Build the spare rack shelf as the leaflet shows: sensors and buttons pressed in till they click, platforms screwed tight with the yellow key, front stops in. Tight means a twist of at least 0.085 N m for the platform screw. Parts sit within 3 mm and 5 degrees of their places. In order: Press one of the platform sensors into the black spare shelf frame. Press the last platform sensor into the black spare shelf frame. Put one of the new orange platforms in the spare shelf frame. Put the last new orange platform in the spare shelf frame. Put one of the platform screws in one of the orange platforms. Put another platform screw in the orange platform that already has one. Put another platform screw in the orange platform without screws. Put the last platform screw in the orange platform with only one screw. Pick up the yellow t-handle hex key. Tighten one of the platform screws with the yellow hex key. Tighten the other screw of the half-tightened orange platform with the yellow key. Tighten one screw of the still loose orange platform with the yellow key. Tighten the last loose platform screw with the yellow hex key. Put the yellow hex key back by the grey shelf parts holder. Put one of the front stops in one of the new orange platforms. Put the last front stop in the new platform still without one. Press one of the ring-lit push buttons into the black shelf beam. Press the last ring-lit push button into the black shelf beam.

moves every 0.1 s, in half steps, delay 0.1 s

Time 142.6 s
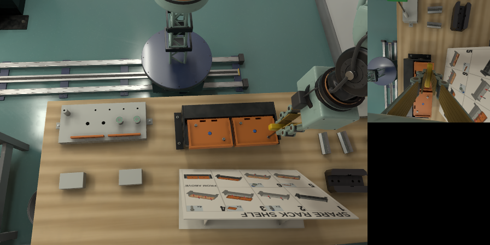C571 R583667308500600501490501400017e556490375

R500500502500528500500
R500500502500520500500
hold
hold
hold
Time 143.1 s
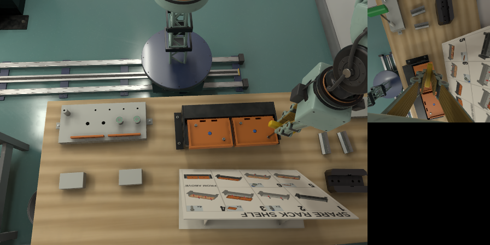C571 R583667308500600500468500405017e556490375

R500500500502494500500
R500496500502486500500
R500492498502488500500
R500488500500494500500
R500490502
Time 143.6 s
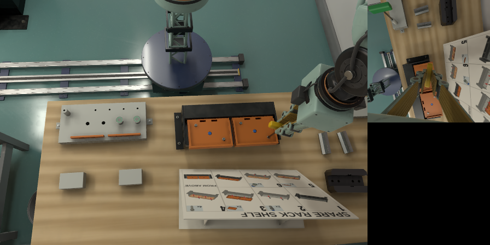C571 R583667307500600501474501403017e556490375

R500496502
hold
R500500498
R500500498500502500500
hold
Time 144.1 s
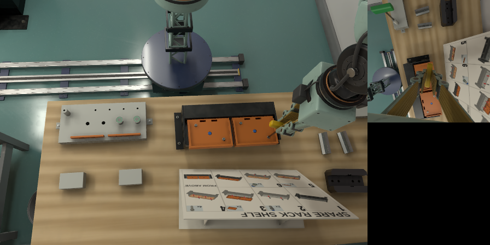C571 R583666308500600501475501403017e555489376

R500494502498500500500
R500486502
R498482502500482500500
R495488503500452500500
R494496501502428500500
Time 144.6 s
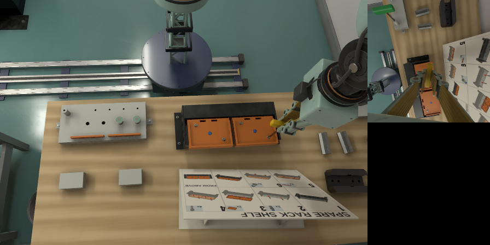C571 R583663308500600500478500402017e555487377

R491496505500420500500
R491496505500418500500
R491496505500420500500
R492494503500420500500
R496494501502418502500
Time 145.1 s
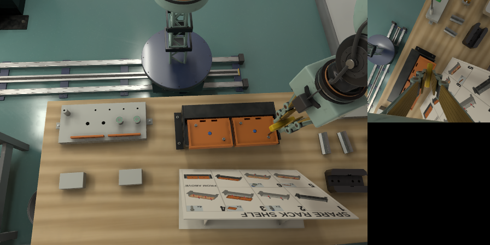C571 R581662309500600500546500411017e553486378

R491494505500418500500
R489496506500418500500
R485498508500418500500
R483498508500418500500
R480500509500420500500
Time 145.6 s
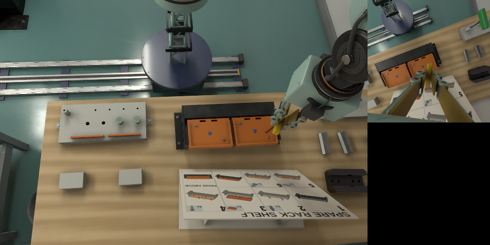C571 R578661310500600500594500465017e552485379

R478498511500420500500
R480498511500418502500
R480498509502418502500
R482500510502418502500
R480498509502418500500
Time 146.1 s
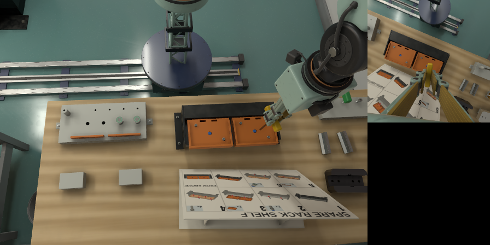C571 R573661312500600500593500538017e549483380

R480498511500418500500
R480498509500418500500
R480500509500420500500
R480502509502418500500
R480502511500418500500
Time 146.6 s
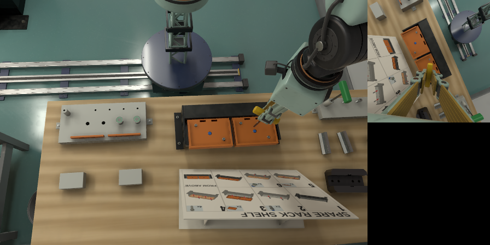C571 R568661315500600500543500590017e546481381

R480500509500418500500
R482500510500420502500
R482500512500418502500
R482502510500418500500
R485500508500418500500
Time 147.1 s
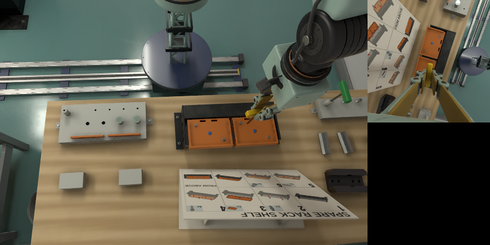C571 R564661318500600500471500596017e543479381

R490502503502420500500
R493504503502418500500
R495506503500418500500
R496506501500418500500
R498506502500420500500
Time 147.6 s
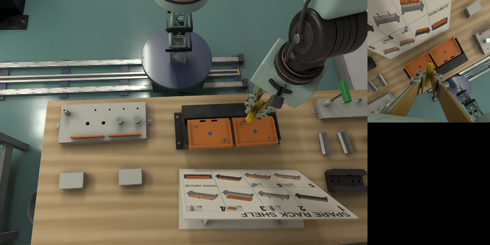C571 R561662319500600500414500551017e542479381

R498506502500418500500
R497506504500436500500
R495504505498468500500
R496504501500492500500
hold
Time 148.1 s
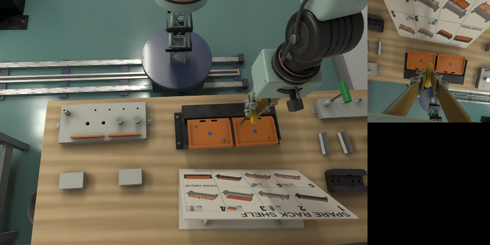C571 R560664319500600500400500495017e542480381

hold
R500500500500498500500
R500500500
hold
hold
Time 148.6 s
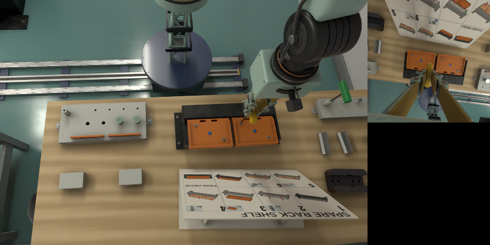C571 R560664319500600500400500494017e542480380

hold
R500504500
R500508500
R500512500
R500514500500504500500
R500510498500528500500
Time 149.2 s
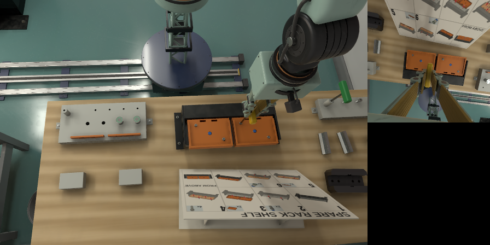C571 R560665319500600500400500494017e542481379

R500504500500548500500
R500502500500538500500
hold
R500502500500502500500
hold
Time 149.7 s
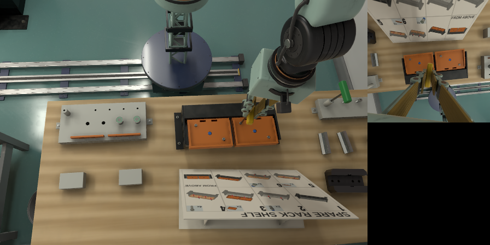C571 R560666319500600500402500518017e542482379

hold
R500500502498534500500
R500500500500568500500
R500500500500584500500
R500500498502584500500
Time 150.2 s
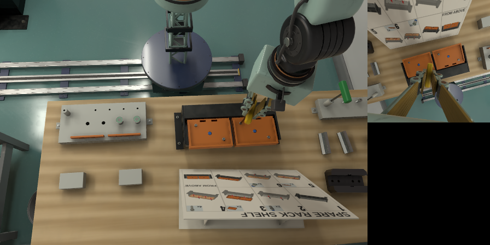C571 R560666320500600499409501541017e542481379

R500500500500586500500
R500500500500586500500
R500500500500584500500
R500500500502584500500
R500500502500584500500
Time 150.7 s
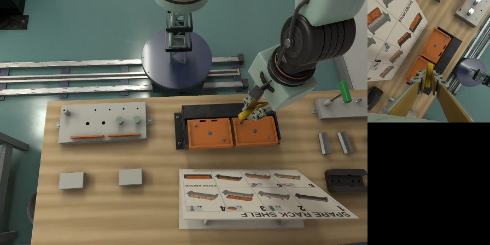C571 R560667319500600500463500593017e542481379

R500500502500584500500
R500500502500586500500
R500500500502586500500
R500500500502584500500
R500500500502584500500
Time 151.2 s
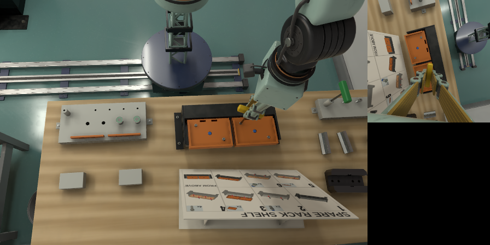C571 R560667319500600500538500593017e542481379

R500500500502584500500
R500500500502584500500
R500500502500586500500
R500500502500586500500
R500500502500584500500
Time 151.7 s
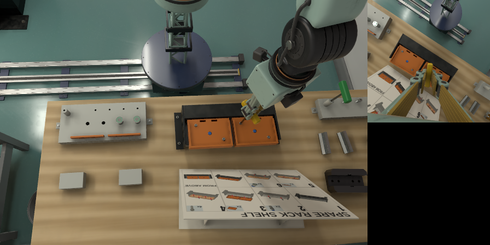C571 R560667319500600500591500541017e542482379

R500500500502584500500
R500500500502586500500
R500500502500586500500
R500500500502584500500
R500500500502584500500
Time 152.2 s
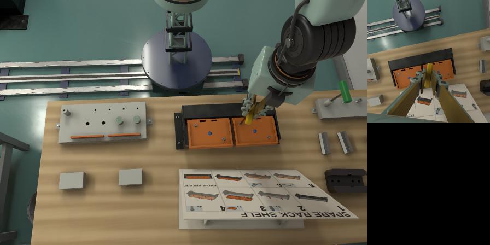C571 R560667319500600500594500465017e542481379

R500500500502586500500
R500500502500586500500
R500500502500584500500
R500500502500584500500
R502500500502586500500
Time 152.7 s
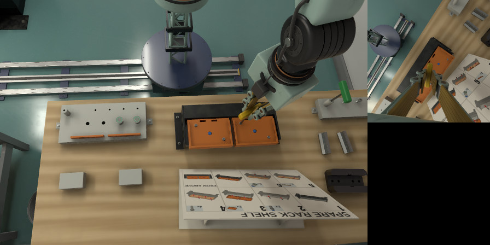C571 R560667320500600499544499410017e542481379

R502500500502586500500
R500500500502584500500
R498500498502584498500
R498500500500586498500
R500500500500586500500
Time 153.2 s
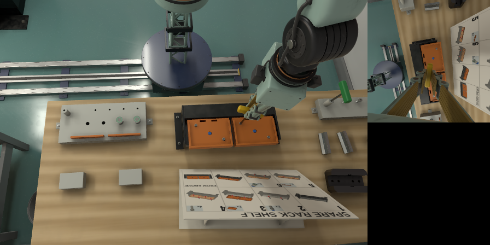C571 R560667319500600501469500405017e542482379

R500500500500584502500
R500500500500584502500
R502496500500560502500
R500490502500518500500
R500488500502472500500
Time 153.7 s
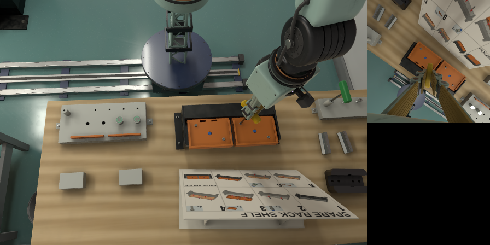C571 R560667319500600500414500449017e542482379

R500492500502438500500
R502498500500422500500
R502502500500416500500
R498500500500416498500
R498500500500416498500
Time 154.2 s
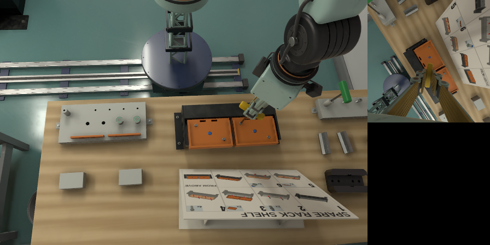C571 R560665320499600500450500413017e542481380

R498500500500416498500
R500500500500416500500
R500500500500414500500
R500500502500414500500
R500498500500414500500
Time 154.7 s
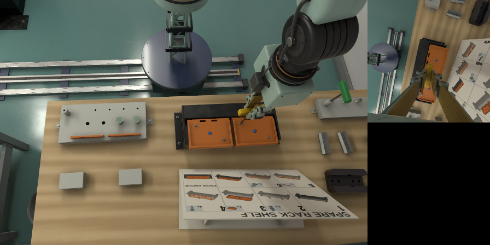C571 R560665319500600500524500403017e542481380

R500500500500416500500
R500500500500416500500
R500500500500414500500
R500498500500414500500
R500500500500414500500
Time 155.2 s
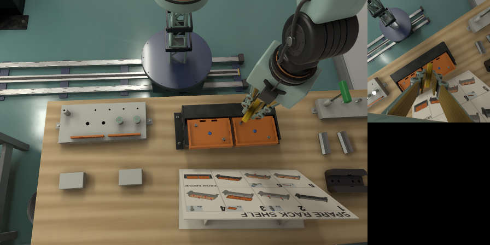C571 R560665320500600500585500447017e542481380

R500500500500414500500
R500500500500416500500
R500500500500416500500
R500500500500414500500
R500500500500414500500
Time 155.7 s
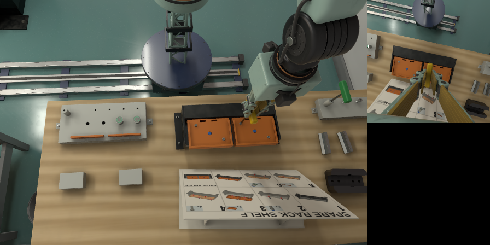C571 R560665320500600500598500521017e542481380

R500500500500414500500
R500500500500416500500
R500500500500416500500
R500500500500414500500
R500498500500414500500
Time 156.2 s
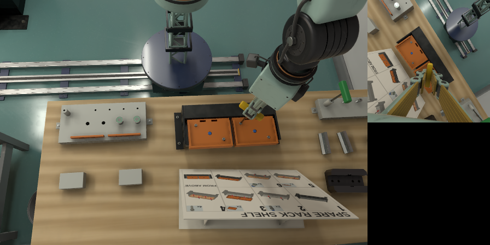C571 R560665319500600500555500584017e542481380

R500498498500414500500
R500500500500414500500
R500500500500414500500
R500500500500416500500
R500498500500416500500
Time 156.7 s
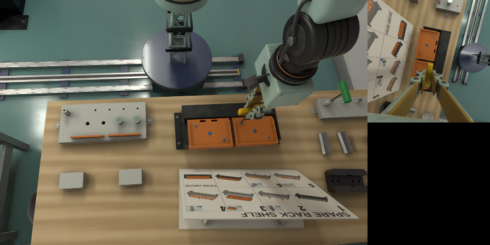C571 R560665319500600500480500598017e542481380

R500500500500414500500
R500500500500414500500
R500500500500416500500
R500506500500442500500
R500512500
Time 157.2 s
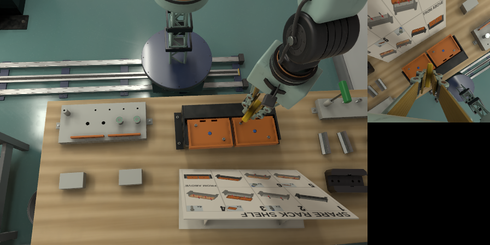C571 R560665319500600500418500557017e542481380

R500510500500496500500
R500504500
hold
hold
R500500498502534500500
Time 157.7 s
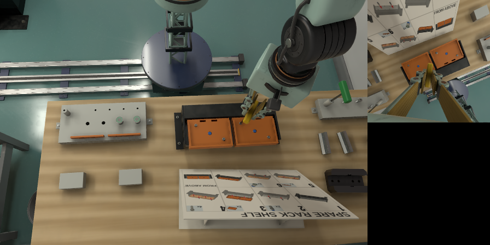C571 R560667319500600500412500547017e542482379

R500500500500568500500
R500500500500586500500
R500500502498586500500
R500500500500586500500
R498500500502584498500
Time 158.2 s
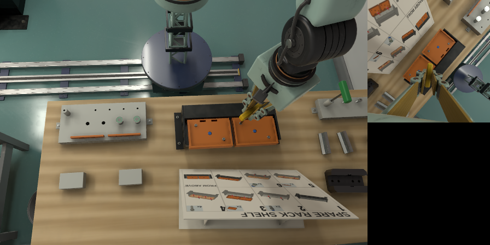C571 R560667319500600500449500586017e542482379

R498500500502584498500
R500500502500586500500
R500500502500586502500
R500500502500586502500
R498500500502586500500
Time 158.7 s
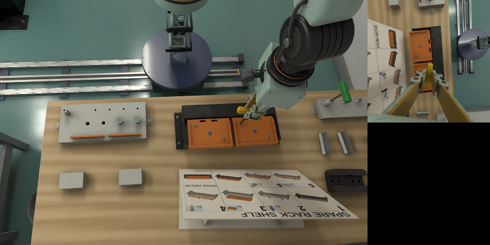C571 R560667319500600499524501597017e542481379

R500500500502586500500
R500500500502586500500
R500500500502586502500
R498500500502586500500
R500500500502586500500
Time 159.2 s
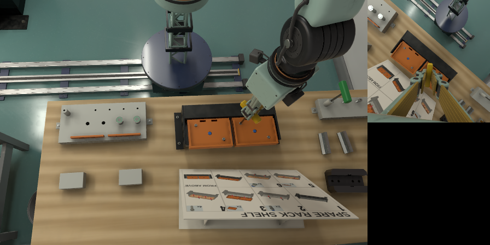C571 R560667319500600500585500552017e542482379

R500500502500586500500
R502500502500586502500
R502500502500586502500
R500500500502588500500
R498500500502586498500
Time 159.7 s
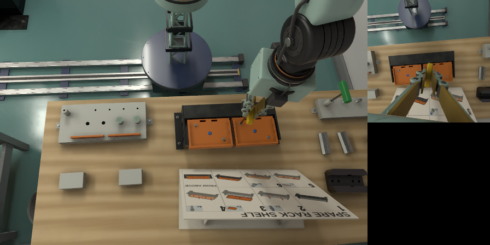C571 R560667320499600500597500477017e542482379

R498500502500586498500
R500500500502586500500
R502500500502586502500
R502500500502586502500
R502500502500586500500
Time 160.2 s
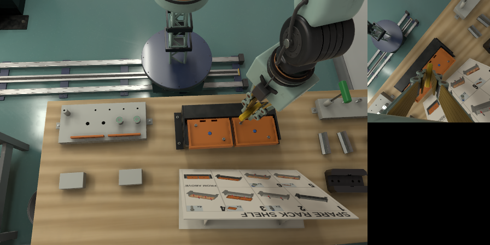C571 R560667319500600500553500415017e542482379

R500500502500586498500
R500500500500586498500
R500500500502588498500
R500500500502586500500
R500500502500586500500
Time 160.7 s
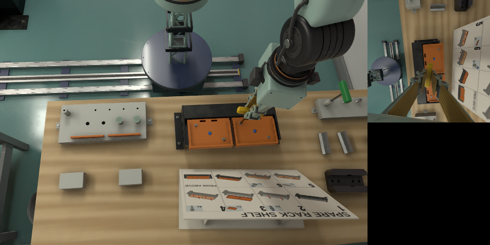C571 R560667319500600500478500403017e542482379

R500500502500586500500
R500500500502586500500
R500498498504574501500
R500492500502536500500
R500488502500492500500
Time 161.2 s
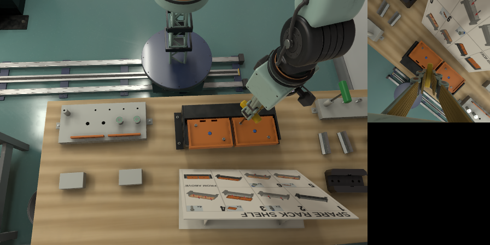C571 R560667319500600501417501444017e542482378

R500488502500450500500
R500496500500426500500
R500502500500416500500
R500500500500414500500
R500500498500416500500
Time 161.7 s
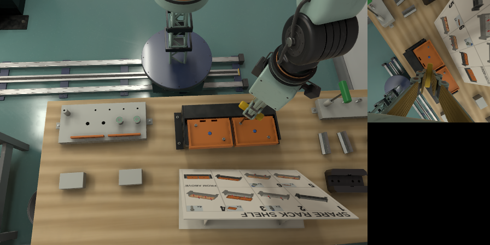C571 R560665320500600501447501415017e542481379

R500500500500416500500
R500500500500416500500
R500498502498416500500
R500500500500416500500
R500500500500414500500
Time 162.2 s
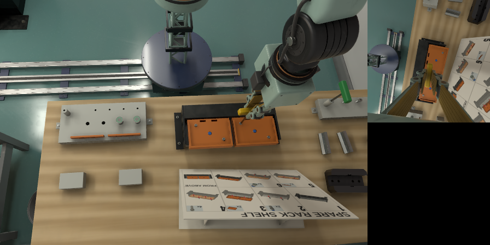C571 R560665320500600500520500402017e542481380

R500500500500414500500
R500500500500414500500
R500500500500416500500
R500500500500416500500
R498500500500414500500
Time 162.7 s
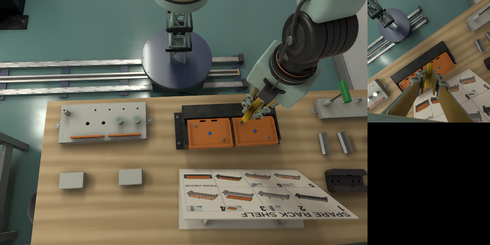C571 R560665320500600500583500444017e542481380

R498500500500414500500
R500500500500414500500
R500500500500414500500
R500498500500414500500
R500500500500416500500
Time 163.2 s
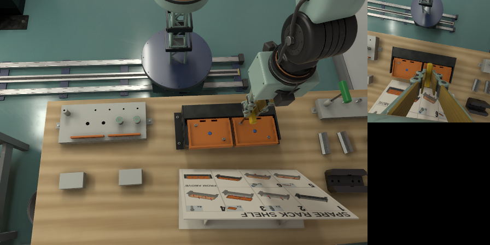C571 R560665320500600500598500518017e542481380

R500500500500416500500
R500500498500414500500
R500500498500414500500
R500500500500414500500
R500500500500414500500
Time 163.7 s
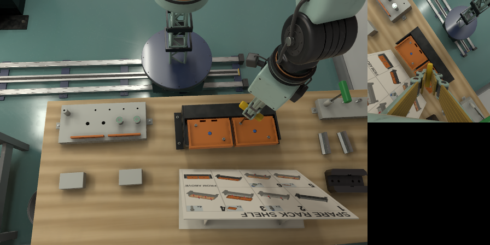C571 R560665319500600500558500582017e542481379

R500498500500414500500
R500498500500414500500
R500500500500414500500
R500500500500416500500
R500500498500416500500
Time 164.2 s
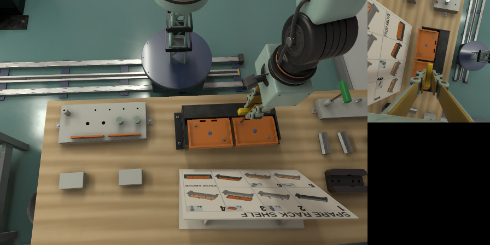C571 R560665319500600500484500599017e542481379

R502500500500416500500
R502500500500414500500
R500500502498414500500
R500502500500430500500
R500508500500462500500
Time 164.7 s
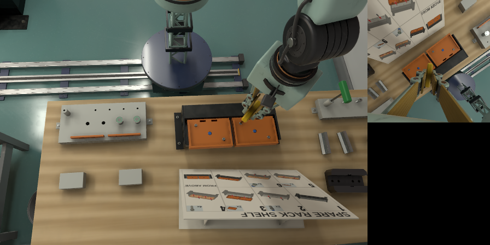C571 R560665319500600500420500559017e542481380

R500512498
R500508500
hold
hold
hold
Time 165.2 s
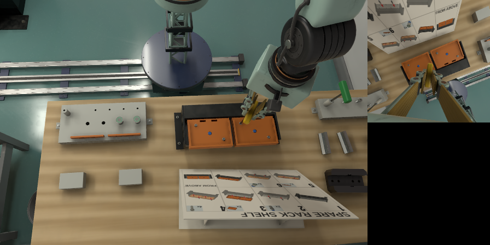C571 R560667319500600500411500545017e542482379

R500500498502532500500
R500500500500566500500
R500500500500584500500
R499500504498584500500
R500500502500582500500
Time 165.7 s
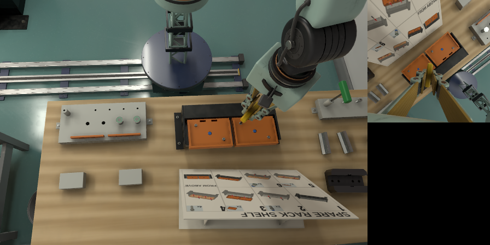C571 R560667319500600500434500575017e542482379

R498500500502582498500
R498500498504582499500
R498500500502584498500
R500500502500584500500
R500500502500584502500
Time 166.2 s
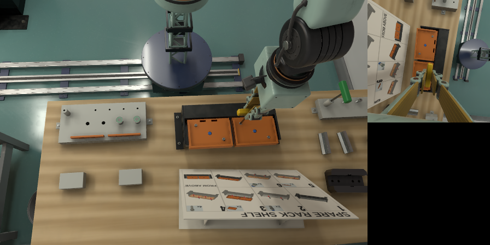C571 R560667319501600501503499600017e542482378

R500500500502582502500
R502500498504582503500
R500500500502584500500
R500500502500584500500
R499500504498584500500
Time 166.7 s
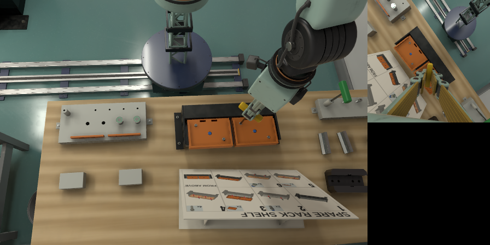C571 R560667319500600501570500571017e542482378

R498500500502584500500
R500500498504582503500
R498500498504582501500
R502500502500584502500
R499500504498584502500
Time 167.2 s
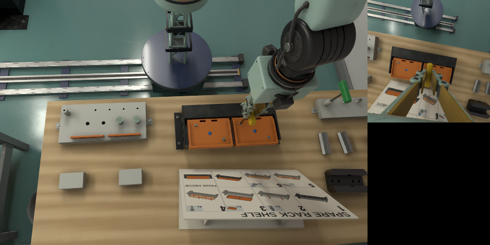C571 R560667319500600502600500504017e542482378

R502500502500582502500
R500500498504582501500
R500500498504584501500
R500500502500584500500
R499500504498584502500
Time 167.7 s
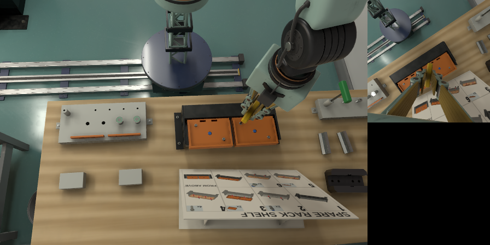C571 R560667319500600502575501434017e542482378

R500500502500584502500
R500500498504584501500
R500500498504584501500
R498500502500584500500
R500500502498584502500
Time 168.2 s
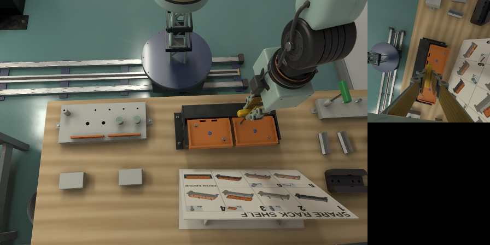C571 R560667319500600502509502400017e542482378

R500500502500584502500
R500500498504582503500
R500500498504582503500
R498500500502584500500
R500500502500580502500
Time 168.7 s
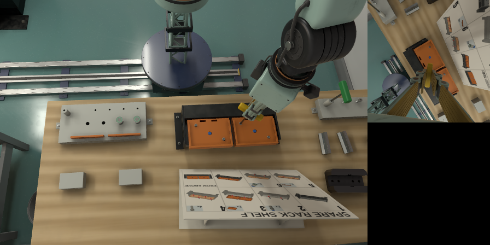C571 R560667319500600501439501421017e542482378

R500494502500546502500
R502488500502504502500
R500488500502460500500
R498496500500432498500
R498500500500418498500
